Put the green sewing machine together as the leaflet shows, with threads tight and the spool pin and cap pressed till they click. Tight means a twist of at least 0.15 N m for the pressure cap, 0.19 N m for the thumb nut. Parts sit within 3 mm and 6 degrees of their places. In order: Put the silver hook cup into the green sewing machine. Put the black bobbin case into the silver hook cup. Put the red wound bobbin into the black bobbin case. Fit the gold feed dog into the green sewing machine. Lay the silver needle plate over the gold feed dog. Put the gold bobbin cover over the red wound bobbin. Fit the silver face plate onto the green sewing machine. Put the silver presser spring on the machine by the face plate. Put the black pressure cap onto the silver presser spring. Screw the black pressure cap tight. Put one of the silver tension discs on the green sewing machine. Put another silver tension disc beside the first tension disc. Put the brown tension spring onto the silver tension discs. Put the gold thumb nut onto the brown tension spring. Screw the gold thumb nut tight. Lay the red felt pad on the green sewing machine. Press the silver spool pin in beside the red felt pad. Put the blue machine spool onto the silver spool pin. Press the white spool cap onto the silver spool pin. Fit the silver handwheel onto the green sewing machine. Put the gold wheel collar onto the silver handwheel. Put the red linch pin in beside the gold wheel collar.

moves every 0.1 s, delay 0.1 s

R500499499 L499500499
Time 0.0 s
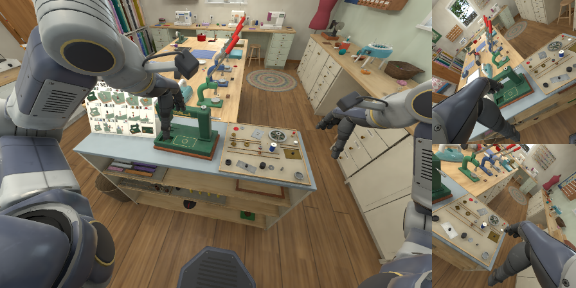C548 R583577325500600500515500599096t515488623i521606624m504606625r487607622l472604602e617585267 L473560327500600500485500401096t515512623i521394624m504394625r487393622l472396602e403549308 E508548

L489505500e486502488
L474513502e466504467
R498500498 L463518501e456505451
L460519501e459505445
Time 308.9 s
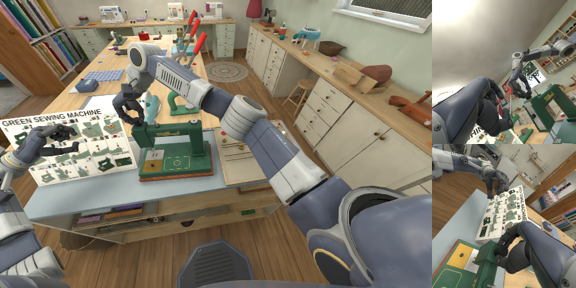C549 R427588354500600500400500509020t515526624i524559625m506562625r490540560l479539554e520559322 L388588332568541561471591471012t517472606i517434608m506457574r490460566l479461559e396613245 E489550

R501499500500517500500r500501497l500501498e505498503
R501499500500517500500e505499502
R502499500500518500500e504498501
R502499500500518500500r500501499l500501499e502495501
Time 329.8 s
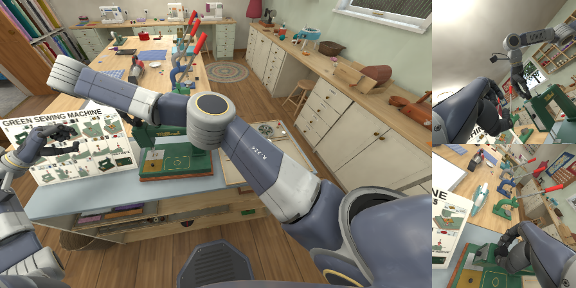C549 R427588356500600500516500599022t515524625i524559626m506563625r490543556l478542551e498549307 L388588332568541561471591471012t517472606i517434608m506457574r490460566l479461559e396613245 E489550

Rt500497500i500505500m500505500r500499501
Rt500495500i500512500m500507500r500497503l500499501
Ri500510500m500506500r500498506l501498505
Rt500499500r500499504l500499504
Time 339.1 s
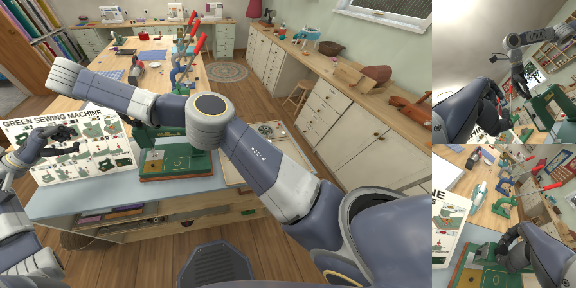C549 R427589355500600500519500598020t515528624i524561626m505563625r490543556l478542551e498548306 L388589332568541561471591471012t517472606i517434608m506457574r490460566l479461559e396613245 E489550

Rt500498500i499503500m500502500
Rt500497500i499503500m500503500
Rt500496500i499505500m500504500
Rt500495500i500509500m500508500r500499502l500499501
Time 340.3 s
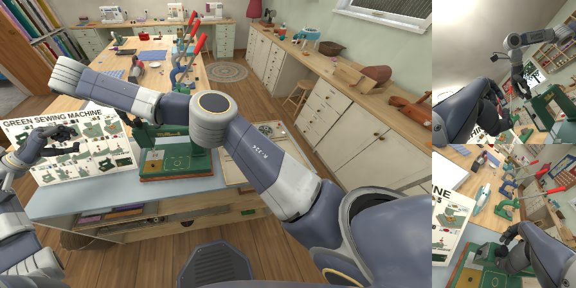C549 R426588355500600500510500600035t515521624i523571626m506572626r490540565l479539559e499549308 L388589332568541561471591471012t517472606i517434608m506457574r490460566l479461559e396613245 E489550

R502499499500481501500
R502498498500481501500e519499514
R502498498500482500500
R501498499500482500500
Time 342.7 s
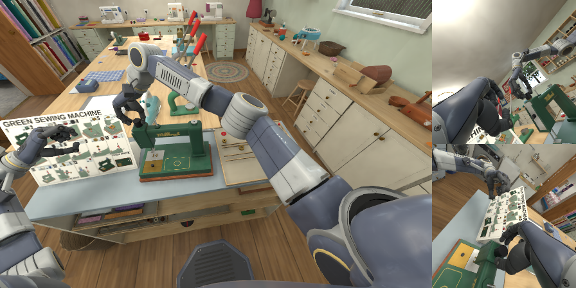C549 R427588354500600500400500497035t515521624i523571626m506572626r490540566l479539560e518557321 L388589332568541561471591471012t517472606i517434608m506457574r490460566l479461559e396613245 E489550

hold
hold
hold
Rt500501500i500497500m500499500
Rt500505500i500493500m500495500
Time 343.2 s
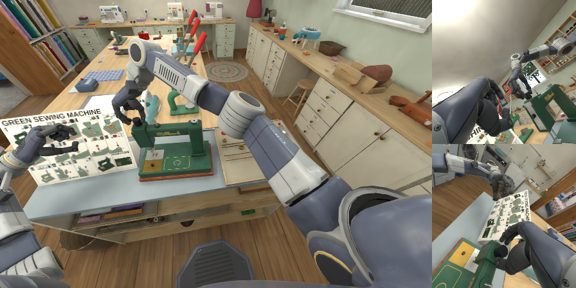C549 R427587354500600500400500492035t515521624i523571626m506572626r490540566l479539560e516556320 L388588332568541561471591471012t517472606i517434608m506457574r490460566l479461559e396613245 E489550

Rm500495500
Rt500505500i500493500m500495500
Rt500500499i500493500m500494500
Rt500499500i500493500m500495500
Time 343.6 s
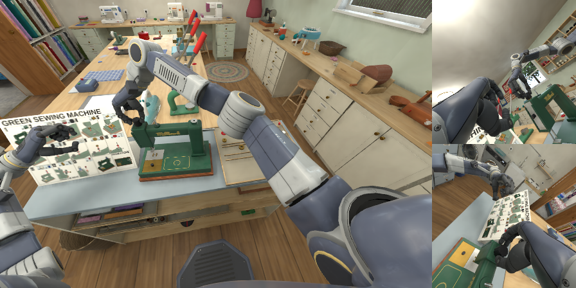C549 R427588354501600500400500493025t515525625i523563626m506567626r490540566l479539560e516556320 L388588332568541561471591471012t517472606i517434608m506457574r490460566l479461559e396613245 E489550

Ri500498499m500494500
Rt500502500i500496499m500499499
Rt501514496i499493497m500495497r500500498l500500498
Rt502524493i498488496m500491496r500500497
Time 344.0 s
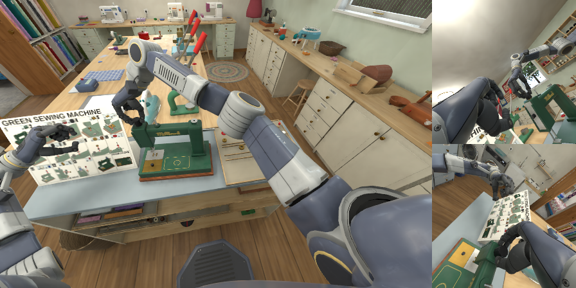C549 R427587354500600500400500493022t515524625i524560626m506563626r490540566l479539560e516556320 L388588332568541561471591471012t517472606i517434608m506457574r490460566l479461559e396613245 E489550

Rt502521494i498489496m500491496l501500497
Rr500500497l501501497
Rr500500497
Rl500500498
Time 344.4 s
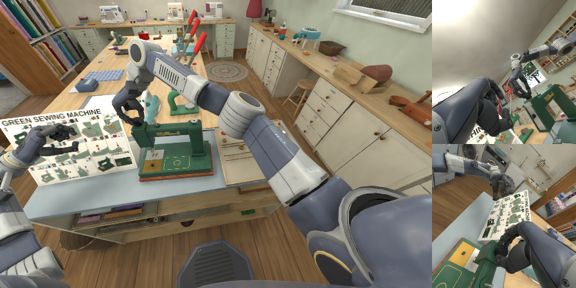C549 R427588354500600500400500493019t516527624i524559626m507563625r490540562l479540556e516556321 L388588332568541561471591471012t517472606i517434608m506457574r490460566l479461559e396613245 E489550

R502498498500502501500r500500497l500500498
R502498498500506501500
R502499499500511500500r500501497l500501498
R501499499501516500500
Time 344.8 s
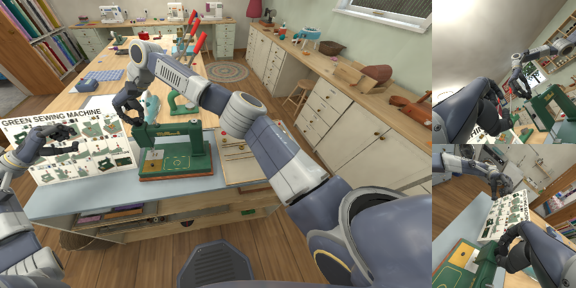C549 R427588354500600499400500499019t515527624i524559625m507563625r490540559l479540554e519557322 L388588332568541561471591471012t517472606i517434608m506457574r490460566l479461559e396612245 E489550

R502499499501518500500
R502499499500518500500r500501498l500501498
R502499500500518500500
R503499500500519500500m499490496
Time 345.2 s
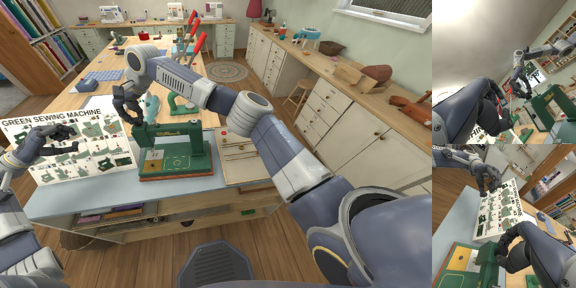C549 R427588354500600500403500525019t515527624i524559625m507563625r490541557l479541552e523557324 L388588332568541561471591471012t517472606i517434608m506457574r490460566l479461559e396612245 E489550

R502499500500519500500r499501499
R502499500500518500500t503520494i498489496m499489496e499493499
R502499500500518500500t503522493r500502499e498490499
R502499500500519500500t503519494m499490496
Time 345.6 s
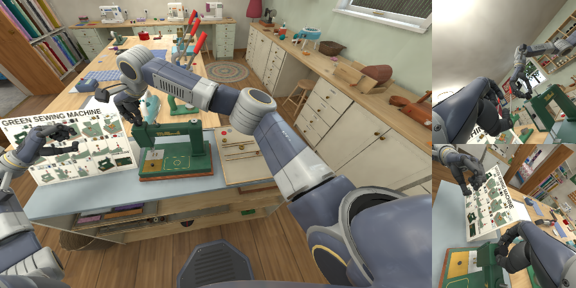C549 R427587354500600500414500551019t515527624i524559625m506563625r490542556l478542551e524554324 L388587332568541561471591471012t517472606i517434608m506457574r490460566l479461559e396612245 E489550

R502499500500519500500t502520494r500501500
R502499499500518500500t502519494i497490497
R502499500500518500500t502520494i497489496
R502499500500519500500t502522493m500489495
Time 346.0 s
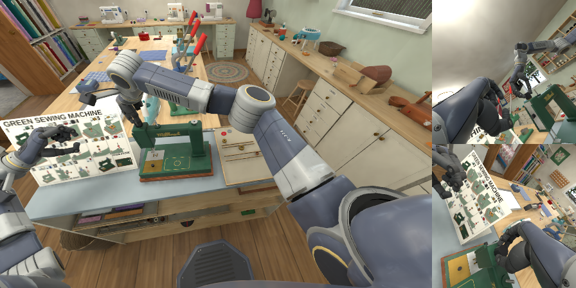C549 R427589354500600500432500573018t516527624i524559626m506563625r490543556l478542551e521553323 L388589332568541561471591471012t517472606i517434608m506457574r490460566l479461559e396613245 E489550

R502499500500519500500
R502499499500518499500t502523492i498488495
R502499499500518499500
R503499500500519500500e484493490
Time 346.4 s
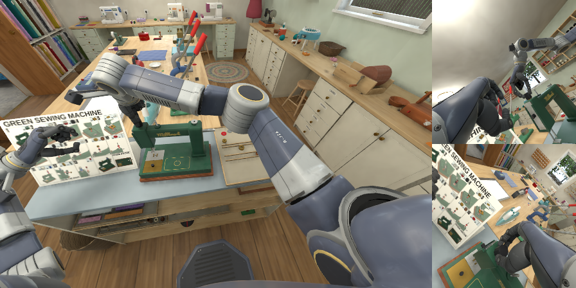C549 R427589355500600500452500588018t516527624i524559626m506563625r490543556l478542551e517551321 L388589332568541561471591471012t517472606i517434608m506457574r490460566l479461559e396613245 E489550

R503499500500519500500i497488496
R503499499500518500500t501519494i497490497m499491496
R503499499501518500500t501520494m499490496
R503499499501518500500t500519494m500491496
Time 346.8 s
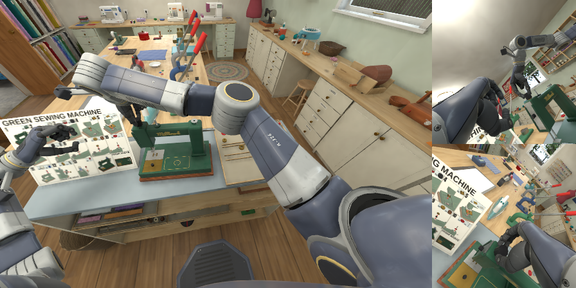C549 R427588355500600500478500598018t516527624i524559626m506563625r490543556l478542551e511548316 L388588332568541561471591471012t517472606i517434608m506457574r490460566l479461559e396613245 E489550

R503499499500518500500t501520494i498489496m500490496
R503499499500518500500t501521493i498488495
R503499499500516499500t501524492i497487495m499488495
R503499499500512499500t501526491i497487495m499487495
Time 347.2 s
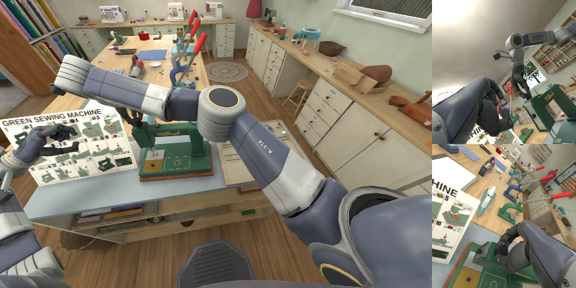C549 R427588355500600500509500600018t516527624i525558625m506563625r490543556l478542551e500548308 L389588332568541561471591471012t517472606i517434608m506457574r490460566l479461559e396613245 E489550

R503499499500507500500t502527490i497486495m500487494
Rm500487494
hold
R503499499500500500500
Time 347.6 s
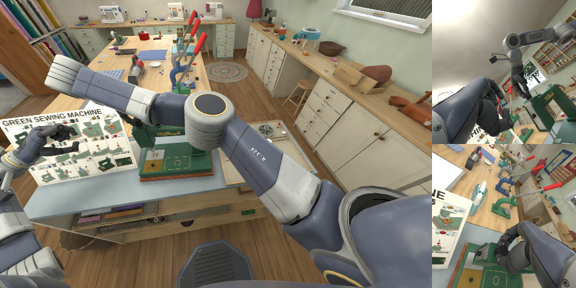C549 R427588355500600500518500598018t516527624i525558626m506562625r490543556l478542551e498548306 L389588332568541561471591471012t517472606i517434608m506457574r490460566l479461559e396613245 E489550

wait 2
Rt501519494i497491496m500491496
Rt500506499i499497499m500497499
Rt500499500i500501500m500501500
Rt500498500i500502500m500502500
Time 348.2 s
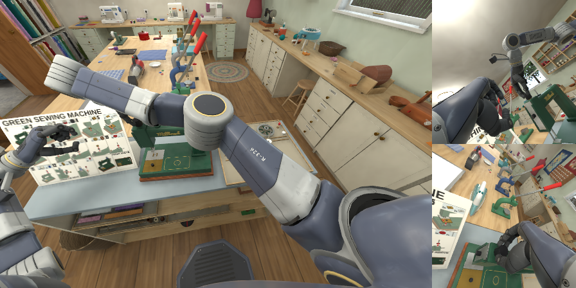C549 R427588355500600500519500598019t516527624i525558626m507563625r490543556l478542551e498548305 L389588332568541561471591471012t517472606i517434608m506457574r490460566l479461559e396613245 E489550

Rt500497500i500503500m500504500
R502500498t500497500i500505500m500504500
Rt499493500i500514499m500507500r500500503l500499501
Rt499496500i499511500r500498506l501498505
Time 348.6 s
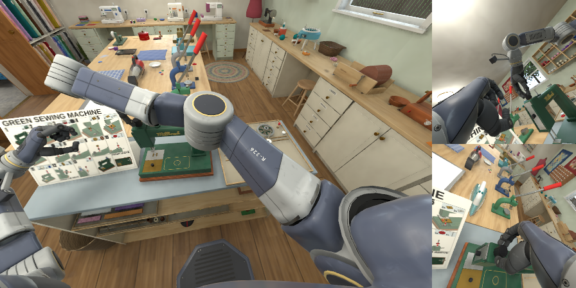C549 R427588355500600500519500598026t516523624i525562626m507567625r490543556l478542551e497548306 L388588332568541561471591471012t517472606i517434608m506457574r490460566l479461559e396613245 E489550

Rt499500500i499507500r500496505l500498504
Ri499501500r500498505
R502499499500499500500r500501503l501498503
R501499499500496500500t500501500r500501503l501499503
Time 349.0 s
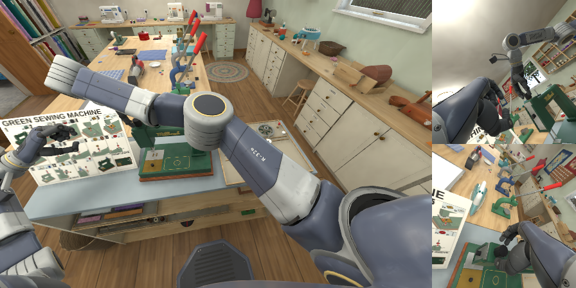C549 R427588355500600500518500598036t515521624i524572625m507572625r490540562l478539555e497548306 L388588332568541561471591471012t517472606i517434608m506457574r490460566l479461559e396613245 E489550

R501500499500492501500r500500502
R502500498500487501500
R502499498500483500500r500499501l500500501e519498516
R501498499500481500500
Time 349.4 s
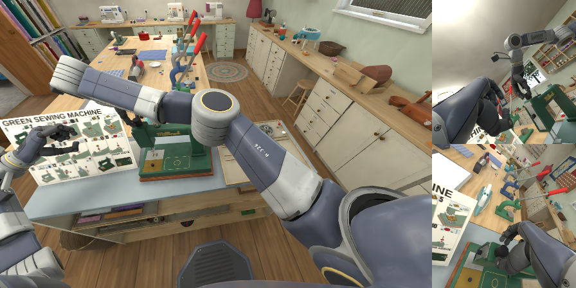C549 R427588355500600500503500600035t515522624i524572625m507572625r490541565l479538558e504548312 L388588332568541561471591471012t517472606i517434608m506457574r490460566l479461559e396612245 E489550

R501498498500481500500r500500501
R502499497500482500500l500501501
R502499498500482500500
R501499499500482501500
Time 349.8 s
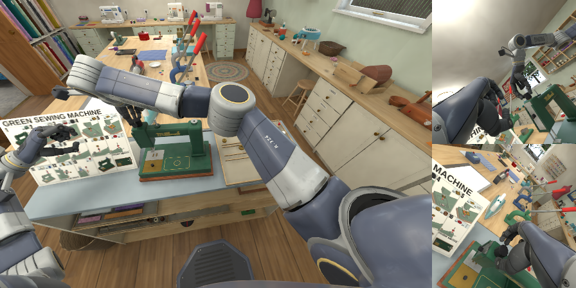C549 R426588355501600500478500598035t515522624i524572625m507572625r490540566l479538559e510549316 L388588332568541561471591471012t517472606i517434608m506457574r490460566l479461559e396613245 E489550

R501500499500482501500
R501500498500481500500
R501499498500481500500e512502506
R502499498499482500500
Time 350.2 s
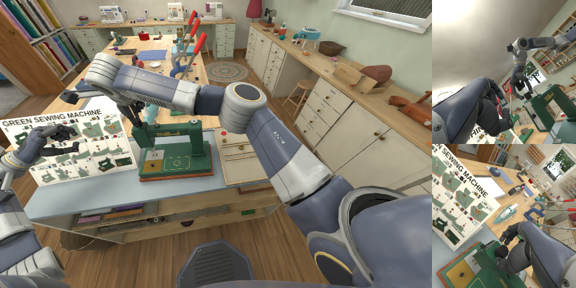C549 R426588354500600500449500586035t515522624i524572625m507572625r490540566l479539559e518551321 L388588332568541561471591471012t517472606i517434608m506457574r490460566l479461559e396613245 E489550

R503499499500482500500
R502499499500482501500
R502499498500482501500
R502499498500482500500
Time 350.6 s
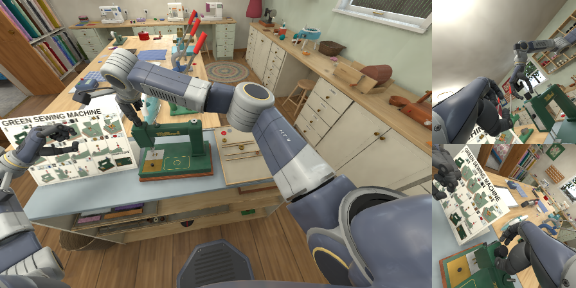C549 R426588354500600500427500568035t515522624i524572625m507572625r490540566l479539559e523553323 L388588332568541561471591471012t517472606i517434608m506457574r490460566l479461559e396613245 E489550

R502499498500482500500
R501499498500481500500
R502499499500481500500
R502499499500482500500e498503499
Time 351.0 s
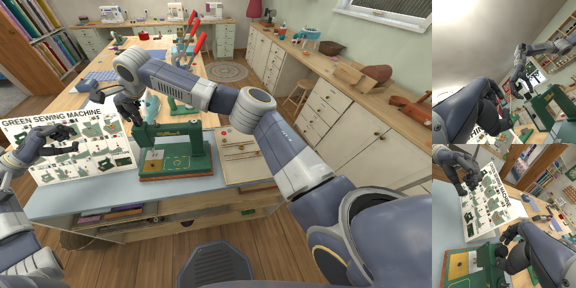C549 R426587354500600500412500548035t515522624i524572625m507572625r490540566l479539559e523555324 L388588332568541561471591471012t517472606i517434608m506457574r490460566l479461559e396613245 E489550

R502500499500482500500e496502498
R502500499500482500500e493503497
R502499499500482500500e490502496
R502499498500481500500
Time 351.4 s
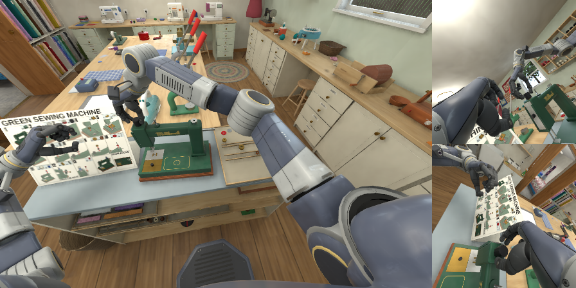C549 R427588354500600500403500522035t515522624i524572625m507572625r490540566l479539559e522557323 L388588332568541561471591471012t517472606i517434608m506457574r490460566l479461559e396613245 E489550

R502500498500482500500
R502500498500486500500
R503499498500490500500
hold
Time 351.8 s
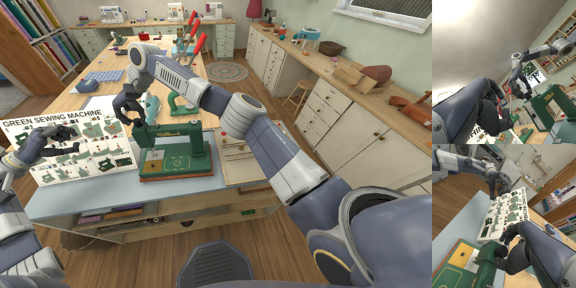C549 R427589354500600500400500495035t515522624i524572625m507572625r490540566l479539559e517557321 L388589332568541561471591471012t517472606i517434608m506457574r490460566l479461559e396613245 E489550

hold
Ri500499500m500499500
Rt500505500i500495500m500495500
hold
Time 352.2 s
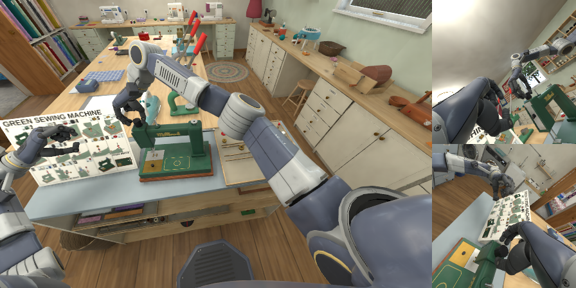C549 R427588354500600500400500493035t515522624i524572625m507571625r490540566l479539559e517557321 L388589332568541561471591471012t517472606i517434608m506457574r490460566l479461559e396613245 E489550

Ri500495500m500495500
Rt500499500i500495500m500495500
Ri500495500m500495500
Ri500495500m500498500
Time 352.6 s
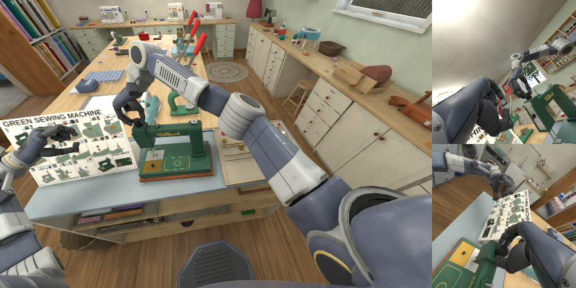C549 R427588354500600500400500493025t515524624i524564625m507565626r490540566l479539559e517557321 L388589332568541561471591471012t517472606i517434608m506457574r490460566l479461559e396613245 E489550

Ri500495500m500501500
Ri500495500
Ri500495500
Rt500502500i499499500m500498500
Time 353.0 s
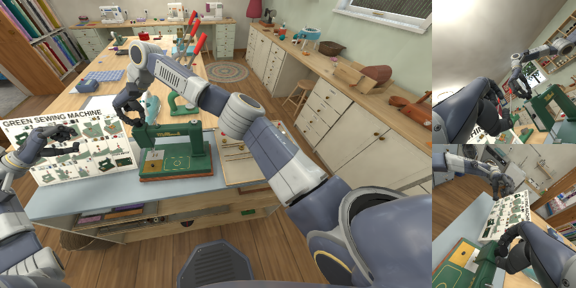C549 R427588354500600500400500493024t515524624i524560626m507566626r490540566l479539559e517557321 L388589332568541561471591471012t517472606i517434608m506457574r490460566l479461559e396613245 E489550

Rt501511498i498495498m499494498r500500498l500500499
Rt501514497i498494497m499492497r500500497l501500497
Rt501515496i499493497
R502499499500502501500t501518495i499491496m500492496r500500497
R501499499500506501500t501518495i498490497m500491497r500500497l500500498
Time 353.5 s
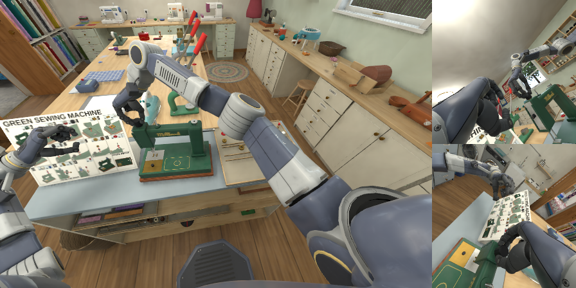C549 R427589354500600500400500493020t515526624i524559625m506564625r490540563l479539557e517558321 L388589332568541561471591471012t517472606i517434608m506457574r490460566l479461559e396613245 E489550

R501499499500511500500t501519495m500490497l500500498
R501498500500515500500r500500497l500500498
R501498500500518500500t502521494i498490497m499489496l501501498
R501499500501519500500t502523493i498489496m499489495r500501497l500501498e508497503
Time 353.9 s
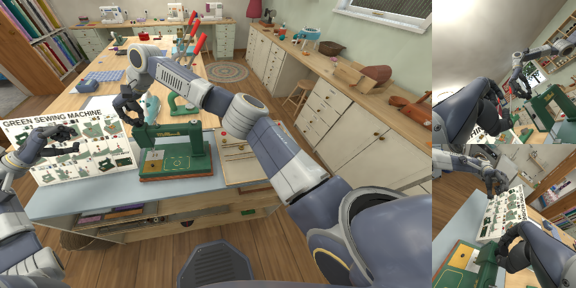C549 R427588354500600500400500508019t514527624i523558625m506563626r490540561l479539555e520558322 L388589332568541561471591471012t517472606i517434608m506457574r490460566l479461559e396613245 E489550

R501499501501519500500t503525491i498488495m499487494l500501498e506494502 Le499501501
R501498501500518500500t503527491i498488495r500501498e503493501
R501499501500518500500m500487494r500501498l500501498 Le501497500
R502499501500519500500t503527490
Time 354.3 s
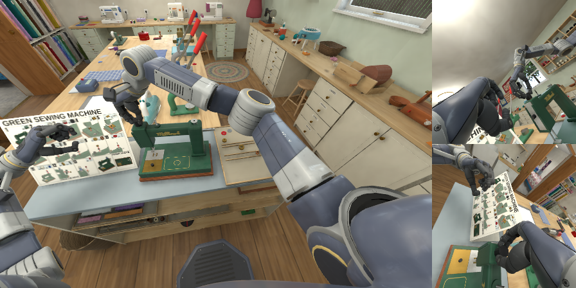C549 R426589354500600500406500535018t515527624i523557625m505562625r490541558l479540552e523557324 L388589332568541561471591471012t517472606i517434608m506457574r490460566l479461559e396613245 E489550

R502499501500519500500r499501499
R501499501500518500500
R502499500501518500500e495491497
R502499500501519500500e493490496
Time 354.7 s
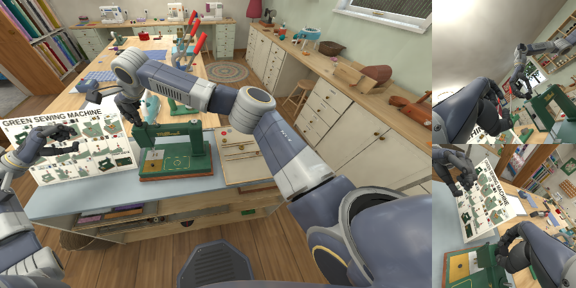C549 R426588354500600499420500560018t515527624i524557625m506563625r490542556l478541551e523554324 L388588332568541561471591471012t517472606i517434608m506457574r490460566l479461559e396613245 E489550

R502499500500519500500e490492495
R502499500500519500500
R502499500500518500500
R502499501500518500500
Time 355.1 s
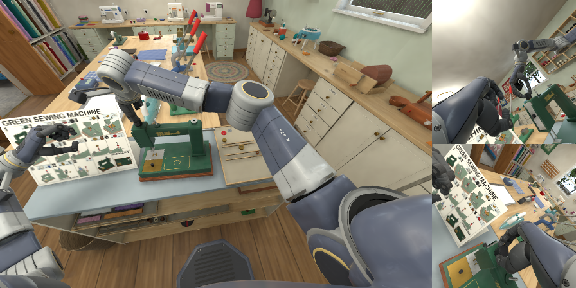C549 R426588354500600500443500582018t515527624i524557625m506563625r490542556l478541551e519550321 L388588332568541561471591471012t517472606i517434608m506457574r490460566l479461559e396612245 E489550

R502499501500519499500
R502498500500519499500
R502499500500518500500
R503499500500518500500
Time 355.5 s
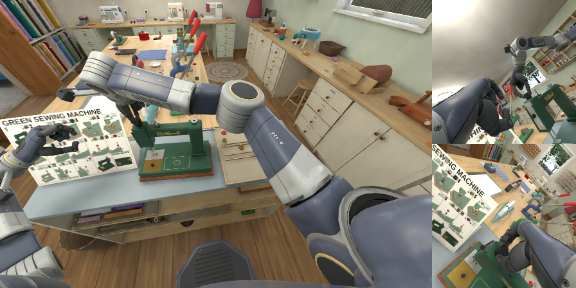C549 R426588355500600500468500595018t515527624i524557625m506563625r490542556l478541551e512548317 L388588332568541561471591471012t517472606i517434608m506457574r490460566l479461559e396612245 E489550

R503498499500518500500
R503499499501518500500e480495486
R503499499501518500500t502526491r500501499
R503498500500518500500
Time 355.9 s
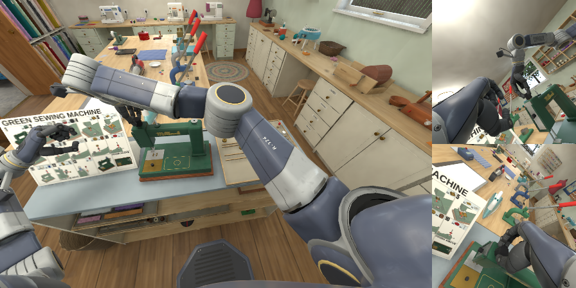C549 R426588355500600500496500600018t515527624i524557625m506563625r490542556l478541551e505547312 L389588332568541561471591471012t517472606i517434608m506457574r490460566l479461559e396613245 E489550

R503499500500516500500
R502498499500512500500
R503498499500507500500
R503498499500503500500
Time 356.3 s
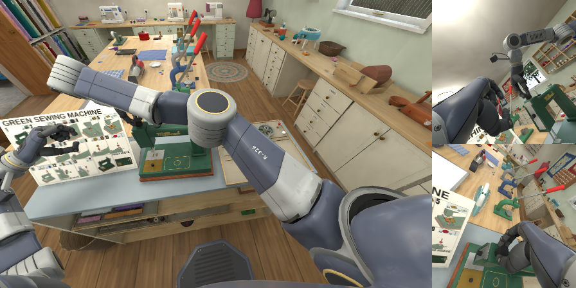C549 R426588355500600500517500599018t514527624i524557625m506563625r490543556l478541551e498547305 L389588332568541561471591471012t517472606i517434608m506457574r490460566l479461559e396613245 E489550

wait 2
Rt502519494i498492497m500490496
Rt500506499i500498499m500497499
Rt500499500i500501500m500501500
Rt500498500i500502500m500502500
Rt500498500i500503500m500503500
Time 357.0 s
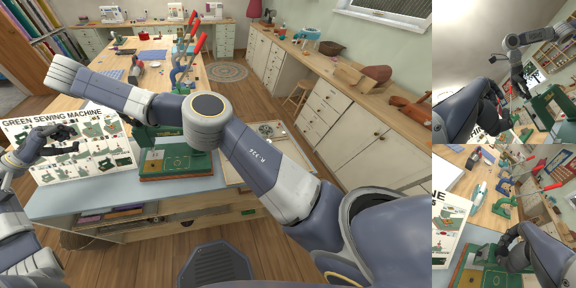C549 R426588355500600500518500598021t514525624i524558625m506564626r490543556l478541551e497547305 L389588332568541561471591471012t517472606i517434608m506457574r490460566l479461559e396613245 E489550

Rt500497500i500505500m500504500r500500501
Rt501494500i500513500m500507500r500499502l501498503
Ri500511500r500498506l500498505
Rt501499500r500499504l500499504
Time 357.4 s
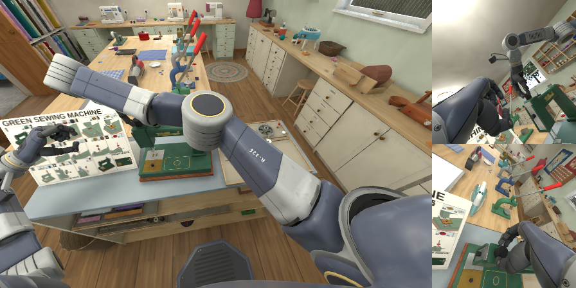C549 R426588355500600500519500598033t514520624i524567625m506570625r490542557l479540552e497547305 L388588332568541561471591471012t517472606i517434608m506457574r490460566l479461559e396613245 E489550

Rt500502500m500501500r500497504l500500502
R502500498500499500500r500498503l500500502
R502500498500496500500r500499503
R503500498500492500500t500501500r500500502
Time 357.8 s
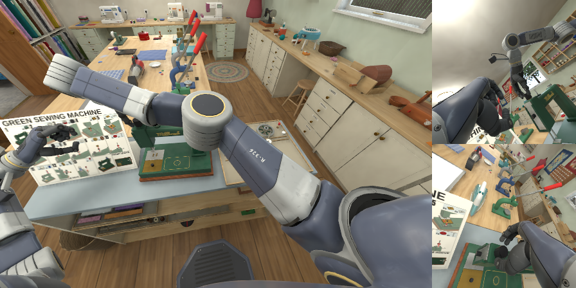C549 R426588355500600500518500598036t515521624i524572625m506572625r490539562l478539556e497547305 L388588332568541561471591471012t517472606i517434608m506457574r490460566l479461559e396613245 E489550

R503500498500487500500r500500502l501500502
R502500498500483500500r500500502
R502499499500481500500
R502499499500481501500r500501501l500500502e519500515
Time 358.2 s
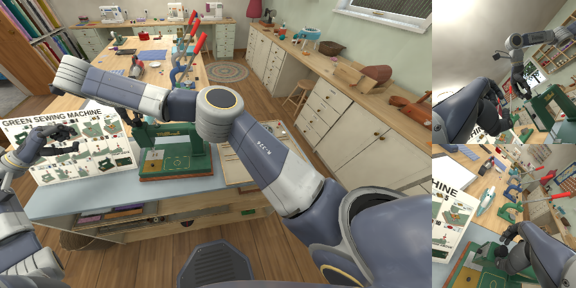C549 R426588355500600500496500600035t515522624i524572625m506572625r490539565l479539558e506548313 L388588332568541561471591471012t517472606i517434608m506457574r490460566l479461559e396613245 E489550

R502499499500482501500e518500513
R501498499500482500500e515501510
R501499498500481500500
R501500498500481500500
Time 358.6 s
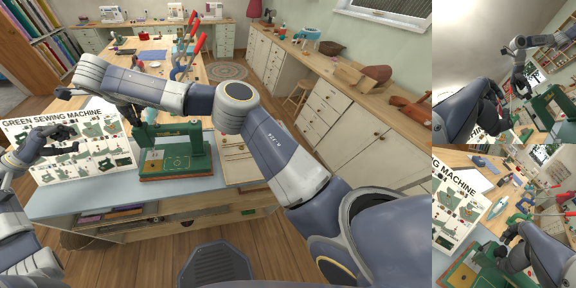C549 R426588355500600500472500596035t515522624i524572625m506572625r490540566l479539560e512548317 L388588332568541561471591471012t517472606i517434608m506457574r490460566l479461559e396613245 E489550

R501499499500482500500
R501498499500482501500
R502499498500482501500
R502500497499482500500
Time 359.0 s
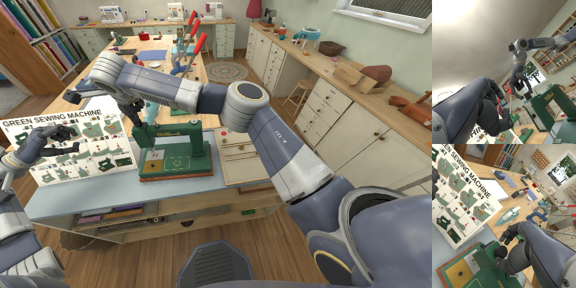C549 R426588355500600500443500582035t515522624i524572625m506572625r490540566l479539560e520551322 L388589332568541561471591471012t517472606i517434608m506457574r490460566l479461559e396613245 E489550

R501499498499482500500
R501499498500482501500e508504503
R502499498500482501500
R503499499500482500500
